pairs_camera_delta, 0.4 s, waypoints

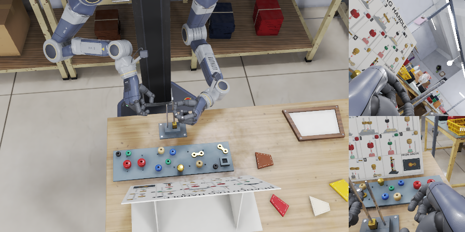R -85 -28 1211, 62 58 54, -29 80 -53, 17, tips 17 24 106, 17 70 108, 6 43 75, -10 40 66, -21 39 60. L -10 -15 1177, -98 5 -18, -15 -75 64, 0, tips 20 -37 107, 19 -52 108, 6 -44 63, -10 -43 56, -22 -41 51. Base. Camera 1101, 0 -55 -83

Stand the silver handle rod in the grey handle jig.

R: position x=+0 y=+0 z=+0 grip=+1 thumb thumb_x=+0 thumb_y=+0 thumb_z=+0 index index_x=+0 index_y=+1 index_z=+0 middle middle_x=+0 middle_y=+0 middle_z=+0 ring ring_x=+0 ring_y=+0 ring_z=+0 little little_x=+0 little_y=+0 little_z=-1 | L: position x=+0 y=+2 z=+5 grip=+1 thumb thumb_x=-1 thumb_y=-9 thumb_z=-6 index index_x=+2 index_y=+8 index_z=-5 middle middle_x=+0 middle_y=+0 middle_z=+0 ring ring_x=+0 ring_y=+0 ring_z=+0 little little_x=+1 little_y=+1 little_z=+1 | base forward=+0 left=+0 turn_left=+0.0
